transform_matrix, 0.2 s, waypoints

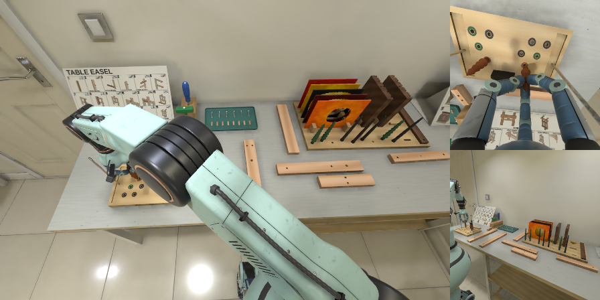R 344 570 124, 1 1 -100, 26 97 1, 7, tips 0 -9 146, 11 6 146, -11 7 146. Base. Camera 41 213 742, 54 3 -84, 5 -100 0
matrix: -0.966 0.259 0.008 0.344 0.259 0.966 0.008 0.570 -0.006 0.010 -1.000 0.124; gripper: 0.007; thumb: 0.000 -0.009 0.146; index: 0.011 0.006 0.146; middle: -0.011 0.007 0.146
base: 0.000 0.000 0.000

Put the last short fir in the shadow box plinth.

matrix: -0.966 0.259 0.013 0.350 0.259 0.966 0.011 0.570 -0.010 0.014 -1.000 0.122; gripper: 0.000; thumb: 0.000 0.003 0.139; index: -0.010 -0.003 0.133; middle: 0.010 -0.002 0.133
